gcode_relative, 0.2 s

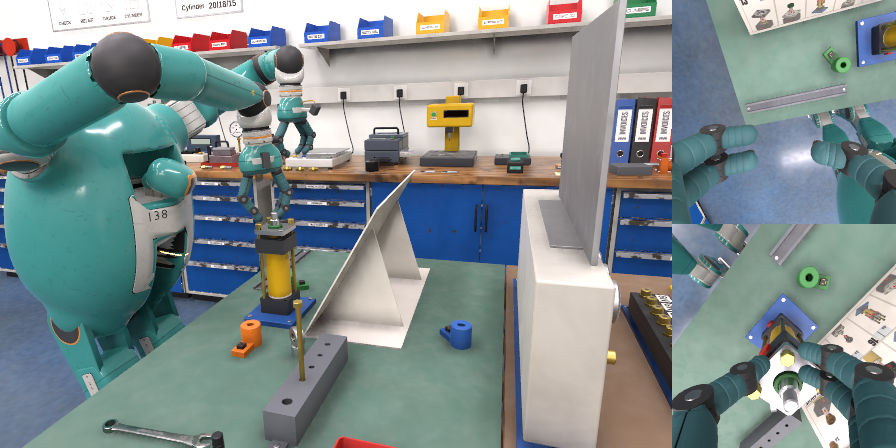R 377 22 218, 5 2 -100, 70 71 5, 24, tips 0 -21 146, 12 20 146, -12 20 146. L 331 277 305, 0 0 -100, -25 -97 0, 41, tips 0 30 129, 12 -28 130, -12 -28 130. Base. Camera 850 -850 457, -33 91 -26, 94 33 -4

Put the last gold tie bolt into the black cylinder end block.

T1 G91 G1 X2.4 Y-1.4 Z20.3 A0.0 B0.0 C4.0 S24.2
T2 G91 G1 X0.0 Y0.0 Z0.0 A0.0 B0.0 C0.0 S41.3
